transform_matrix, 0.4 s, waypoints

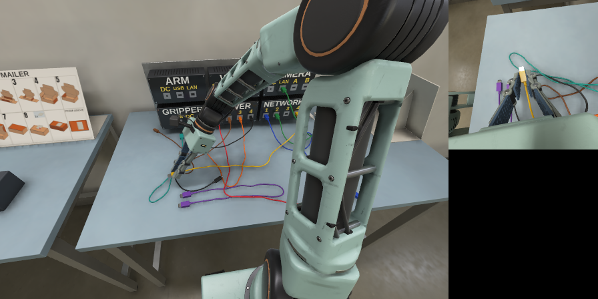R 401 226 75, -15 55 -82, 97 25 0, 15. Base. Head -8 45. Camera 1 124 558, 70 -10 -71, -14 -99 0
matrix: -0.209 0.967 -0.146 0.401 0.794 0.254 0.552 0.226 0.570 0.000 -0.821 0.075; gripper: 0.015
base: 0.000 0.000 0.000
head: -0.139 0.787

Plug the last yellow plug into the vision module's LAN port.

matrix: 0.149 0.984 0.098 0.430 0.809 -0.178 0.560 0.174 0.568 -0.004 -0.823 0.122; gripper: 0.008
head: -0.140 0.789
